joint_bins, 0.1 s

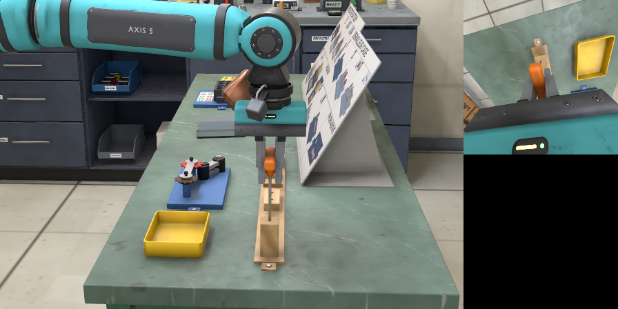R joints 8 12 82 0 86 -98, 775 -100 145, 0 0 -100, -100 1 0, 16. Camera 786 -1182 556, -6 94 -33, 100 6 -1

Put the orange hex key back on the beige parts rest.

128 128 131 128 125 128 0
